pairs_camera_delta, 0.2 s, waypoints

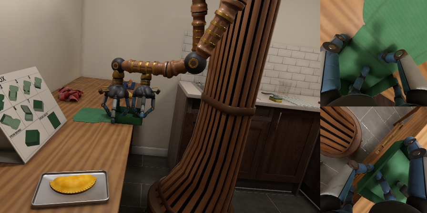R -109 54 1347, -10 99 -5, -99 -11 -9, 5, tips 0 -13 175, 118 0 176, 0 12 174, -117 0 176. L -258 44 1314, -12 95 28, -99 -10 -9, 46, tips 0 31 178, 105 0 180, -1 -34 178, -109 0 178. Camera 1297, 13 -95 -28

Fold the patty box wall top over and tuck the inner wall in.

R: position x=+0 y=+0 z=+0 rotation rx=+0.1 ry=+0.0 rz=+0.0 grip=-5 thumb thumb_x=+0 thumb_y=+13 thumb_z=-9 index index_x=-2 index_y=+0 index_z=+1 middle middle_x=+0 middle_y=-20 middle_z=-13 ring ring_x=+1 ring_y=+0 ring_z=+0 | L: position x=+1 y=+8 z=+2 rotation rx=-0.1 ry=-0.1 rz=+0.2 grip=+6 thumb thumb_x=+0 thumb_y=+1 thumb_z=+0 index index_x=-3 index_y=+0 index_z=+1 middle middle_x=-1 middle_y=-5 middle_z=+3 ring ring_x=-1 ring_y=+0 ring_z=+1
